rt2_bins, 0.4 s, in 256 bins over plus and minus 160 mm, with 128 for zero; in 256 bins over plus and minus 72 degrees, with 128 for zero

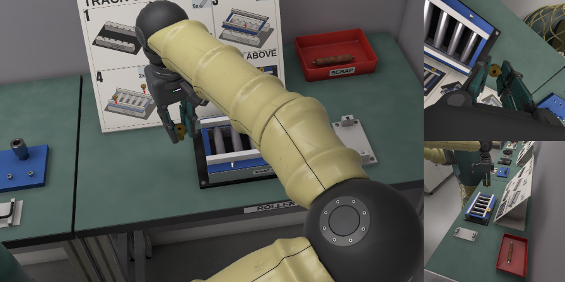R 570 70 970, 0 0 -100, -96 27 0, 22. Camera 219 -543 1700, 38 55 -74, 77 -63 -7

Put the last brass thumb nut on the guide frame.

0 139 103 128 128 128 154 225
